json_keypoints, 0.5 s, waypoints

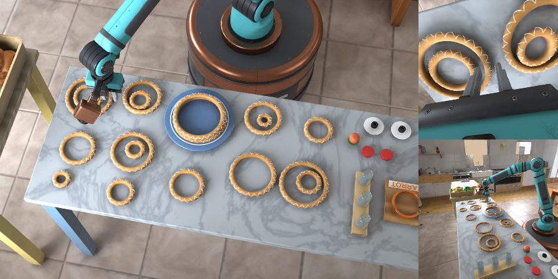R 725 -305 31, 0 0 -100, -17 98 0, 27. Camera 1485 315 1620, -41 -15 -90, -33 95 -1
{"arm": {"points": [725.0, -304.5, 151.0, 729.0, -328.0, 31.0, 720.7, -281.3, 31.0]}}

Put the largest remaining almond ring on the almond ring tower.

{"arm": {"points": [724.8, -304.2, 134.4, 728.9, -327.7, 14.4, 720.6, -281.0, 14.3]}}
